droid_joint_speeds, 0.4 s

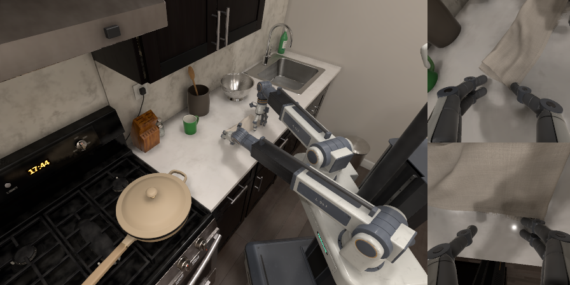R joints 75 90 110 5 -102 62, 196 -629 26, 2 22 -98, -72 -68 -17, 74, tips 0 -46 146, 12 45 146, -12 44 147. L joints -58 84 205 28 -46 18, 390 -533 26, 5 -71 -70, -88 30 -37, 39, tips 0 29 145, 12 -27 147, -12 -28 147. Torso joints 665. Camera 610 447 952, -9 -71 -69, -99 11 2

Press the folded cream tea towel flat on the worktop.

[0.02, 0.00, 0.001, 0.00, 0.00, -0.02, 0.39, 0.000, 0.000, 0.000, 0.000, -0.002, 0.001, 0.000, 0.000, 0.000, 0.00, 0.00, 0.000, 0.00, 0.00, 0.00, 0.65, 0.000, 0.000, 0.000, 0.000, 0.000, 0.000, 0.000, 0.000, 0.000, 0.000]
